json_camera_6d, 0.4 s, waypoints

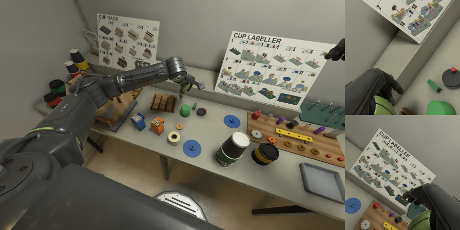R 382 -107 296, 0 62 79, 34 -74 58, 96, tips 15 -12 123, 21 106 124, 4 106 125, -13 107 122, -28 104 102. L 64 -111 667, -11 54 83, -59 64 -49, 35, tips 15 -13 124, 14 -81 125, 6 -44 74, -10 -40 66, -21 -39 59. Base. Head 20 52. Camera 600, 0 -61 -79
{"right": {"position": [0.382, -0.107, 0.296], "rotation": [-0.939, -0.270, 0.213, 0.344, -0.740, 0.578], "gripper": 0.096, "thumb": [0.015, -0.012, 0.123], "index": [0.021, 0.106, 0.124], "middle": [0.004, 0.106, 0.125], "ring": [-0.013, 0.107, 0.122], "little": [-0.028, 0.104, 0.102]}, "left": {"position": [0.064, -0.111, 0.667], "rotation": [0.801, 0.544, -0.250, -0.588, 0.640, -0.494], "gripper": 0.035, "thumb": [0.015, -0.013, 0.124], "index": [0.014, -0.081, 0.125], "middle": [0.006, -0.044, 0.074], "ring": [-0.010, -0.040, 0.066], "little": [-0.021, -0.039, 0.059]}, "base": [0.000, 0.000, 0.000], "head": [0.351, 0.908]}

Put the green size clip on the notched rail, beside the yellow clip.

{"right": {"position": [0.383, -0.107, 0.296], "rotation": [-0.939, -0.270, 0.213, 0.343, -0.740, 0.578], "gripper": 0.096, "thumb": [0.015, -0.012, 0.123], "index": [0.021, 0.106, 0.124], "middle": [0.004, 0.106, 0.125], "ring": [-0.013, 0.107, 0.122], "little": [-0.028, 0.104, 0.102]}, "left": {"position": [0.125, -0.113, 0.699], "rotation": [0.896, 0.417, -0.149, -0.426, 0.717, -0.552], "gripper": 0.035, "thumb": [0.015, -0.012, 0.124], "index": [0.014, -0.081, 0.125], "middle": [0.006, -0.044, 0.074], "ring": [-0.010, -0.040, 0.066], "little": [-0.021, -0.039, 0.059]}, "base": [0.000, 0.000, 0.000], "head": [0.349, 0.907]}
